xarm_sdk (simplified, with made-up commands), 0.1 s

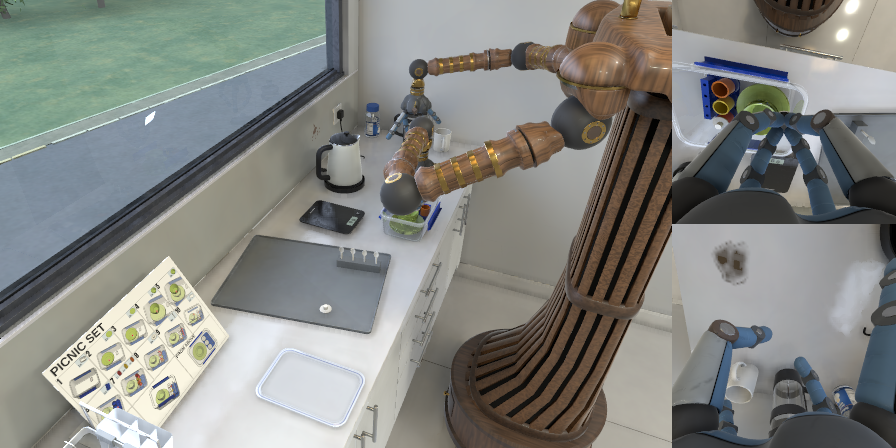R 695 -539 168, -1 2 -100, 85 -53 -2, 53, tips 0 -37 179, 146 0 158, 0 36 179, -146 0 157. L 523 -3 154, -1 1 -100, -82 58 1, 8, tips 0 14 179, 13 1 179, 0 -14 179, -14 0 179. Base. Camera 151 1445 1102, 35 -74 -57, -91 -42 -2
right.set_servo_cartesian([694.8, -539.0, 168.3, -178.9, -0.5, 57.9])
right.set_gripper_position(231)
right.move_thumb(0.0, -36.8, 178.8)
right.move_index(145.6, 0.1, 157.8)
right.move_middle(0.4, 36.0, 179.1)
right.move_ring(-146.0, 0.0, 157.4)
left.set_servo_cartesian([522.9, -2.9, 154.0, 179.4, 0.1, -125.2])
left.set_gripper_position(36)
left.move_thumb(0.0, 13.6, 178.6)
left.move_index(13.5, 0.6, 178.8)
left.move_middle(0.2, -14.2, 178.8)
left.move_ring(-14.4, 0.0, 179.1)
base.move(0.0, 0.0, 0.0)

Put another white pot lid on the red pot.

right.set_servo_cartesian([694.8, -538.7, 168.2, -178.9, -0.5, 57.9])
right.set_gripper_position(232)
right.move_thumb(0.0, -37.1, 178.8)
right.move_index(146.3, 0.1, 157.9)
right.move_middle(0.4, 36.4, 179.3)
right.move_ring(-146.3, -0.1, 157.1)
left.set_servo_cartesian([519.5, -57.2, 152.2, 179.9, -0.1, -129.2])
left.set_gripper_position(0)
left.move_thumb(0.0, 4.5, 173.7)
left.move_index(-1.6, 0.7, 170.7)
left.move_middle(0.0, 1.0, 170.6)
left.move_ring(0.5, -0.8, 170.4)
base.move(0.1, -0.1, 0.0)
